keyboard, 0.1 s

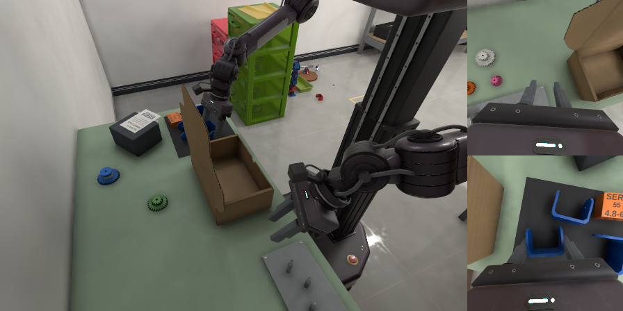R -80 567 726, -27 94 -21, -62 0 78, 66. L 87 463 280, -57 82 -2, -3 0 100, 36. Base. Camera 1396, 0 69 72, 100 0 0

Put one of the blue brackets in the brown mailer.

R> r21 s2 x10
